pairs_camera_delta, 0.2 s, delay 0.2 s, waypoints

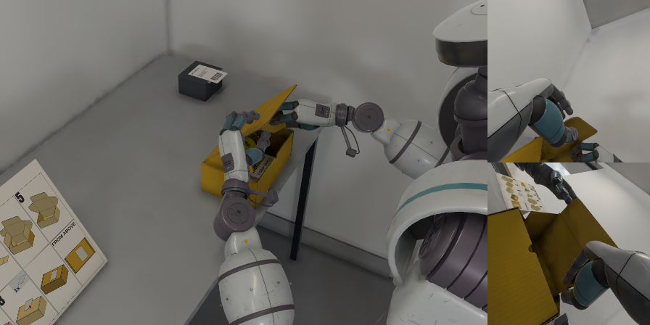R 95 -121 1490, -74 8 67, -65 -31 -69, 16, tips 20 34 153, 29 64 154, 6 76 155. L 34 -84 1264, 49 -49 72, 58 80 16, 30, tips 21 -33 153, 30 -83 155, 5 -83 154. Base. Camera 1810, 4 -76 -65

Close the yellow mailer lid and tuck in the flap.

R: position x=+0 y=+0 z=+0 rotation rx=-0.3 ry=-0.3 rz=+0.0 grip=-4 thumb thumb_x=+1 thumb_y=+2 thumb_z=+0 middle middle_x=-1 middle_y=-4 middle_z=-2 | L: position x=+0 y=+0 z=-1 rotation rx=-0.2 ry=-0.5 rz=+0.4 grip=-11 thumb thumb_x=+0 thumb_y=-6 thumb_z=+0 index index_x=+0 index_y=+6 index_z=+0 middle middle_x=+0 middle_y=+5 middle_z=+0 | base forward=+1 left=+0 turn_left=+0.0
